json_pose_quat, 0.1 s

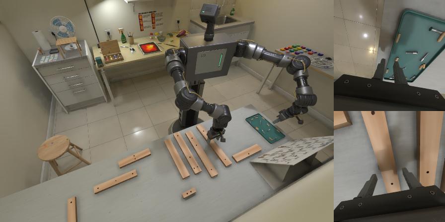R 530 -87 50, 0 0 -100, 18 -98 0, 70. L 499 454 56, -25 -11 -96, 17 -98 6, 23. Base. Camera 1021 -526 975, -67 15 -73, 24 97 -2
{"right": {"position": [0.530, -0.087, 0.050], "rotation": [0.001, 0.996, 0.091, -0.001], "gripper": 0.070}, "left": {"position": [0.499, 0.454, 0.056], "rotation": [0.043, 0.987, 0.082, -0.128], "gripper": 0.023}, "base": [0.000, 0.000, 0.000]}

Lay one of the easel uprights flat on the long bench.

{"right": {"position": [0.530, -0.085, 0.040]}}
